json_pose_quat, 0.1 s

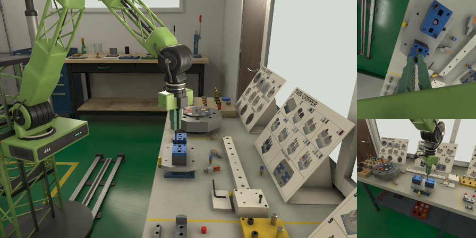R 823 -75 169, 0 0 -100, 49 87 0, 8. Camera 1154 -875 535, -35 87 -35, 93 37 0
{"arm": {"position": [0.823, -0.075, 0.169], "rotation": [0.001, -0.256, -0.967, 0.000], "gripper": 0.008}}

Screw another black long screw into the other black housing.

{"arm": {"position": [0.819, -0.073, 0.166], "rotation": [0.001, -0.218, -0.976, 0.000], "gripper": 0.000}}
